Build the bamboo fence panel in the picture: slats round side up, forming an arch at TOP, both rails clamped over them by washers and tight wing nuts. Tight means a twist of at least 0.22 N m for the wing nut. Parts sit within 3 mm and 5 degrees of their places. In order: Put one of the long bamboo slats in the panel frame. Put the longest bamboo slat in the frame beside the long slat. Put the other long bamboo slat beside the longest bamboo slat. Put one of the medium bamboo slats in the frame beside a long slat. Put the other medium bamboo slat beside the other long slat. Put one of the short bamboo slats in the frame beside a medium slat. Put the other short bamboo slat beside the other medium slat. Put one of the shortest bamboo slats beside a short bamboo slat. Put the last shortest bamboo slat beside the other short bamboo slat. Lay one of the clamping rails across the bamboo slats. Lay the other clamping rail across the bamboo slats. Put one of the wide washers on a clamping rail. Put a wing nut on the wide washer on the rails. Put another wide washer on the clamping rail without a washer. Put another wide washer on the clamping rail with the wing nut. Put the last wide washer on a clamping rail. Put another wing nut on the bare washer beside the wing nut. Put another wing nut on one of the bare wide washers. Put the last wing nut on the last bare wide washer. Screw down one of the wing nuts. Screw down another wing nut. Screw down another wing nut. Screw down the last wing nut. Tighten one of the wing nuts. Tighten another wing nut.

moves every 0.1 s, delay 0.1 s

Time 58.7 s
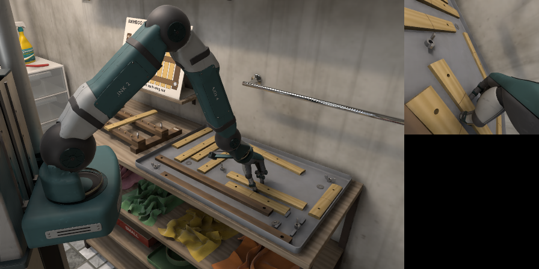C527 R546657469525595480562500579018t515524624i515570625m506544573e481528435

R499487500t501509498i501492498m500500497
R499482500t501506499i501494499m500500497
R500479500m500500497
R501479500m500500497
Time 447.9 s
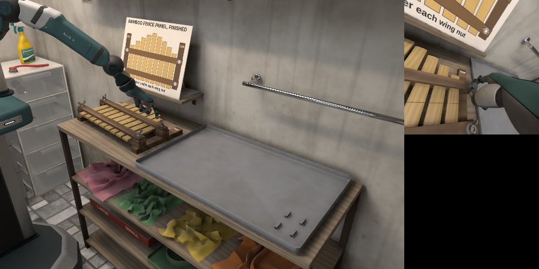C527 R437631545486599497597514522000t533578594i529610622m505540564e347525520

R500514500
R500511502
R500506506500499500500
R502502510500498500500
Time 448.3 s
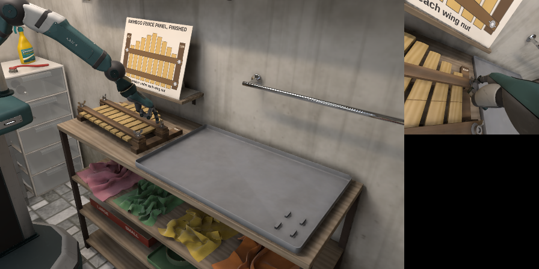C527 R437637546486599497596515522000t533578594i529610622m505540564e349528521

R505501510
R508500509500499500500
R510500507
R511500505
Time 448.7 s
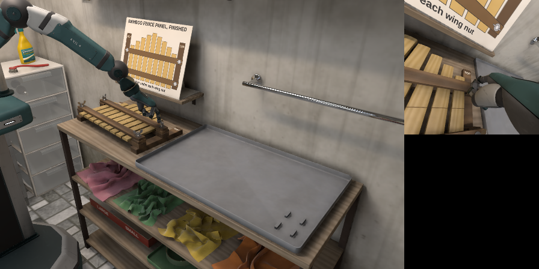C527 R440637549485599496596515524000t533578594i528606623m505540564e351530523

R512500503
R511499499
R510500496500501500500i500505498
R508500493500502499500
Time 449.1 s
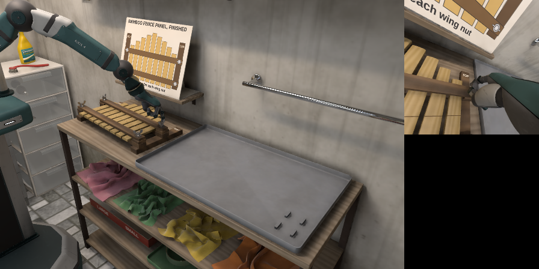C527 R443638550485599496596515525000t533578594i529606623m505540564e353532523

R506500490500502499500i499506498
R503499488500502500500i499505498
R500499487500503500500i498504498
R497500487
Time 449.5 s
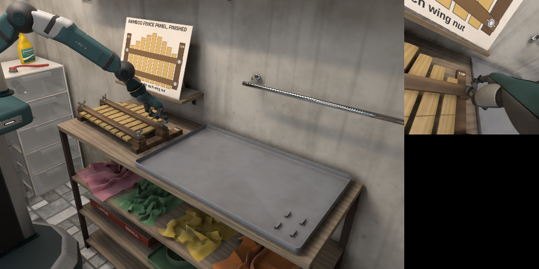C527 R446638547486599496596515523000t533578594i530611621m505540564e354533522

R494500488500502500500i497500500
R491500489500502500500
R490500491i498499500
R489500493i498497501
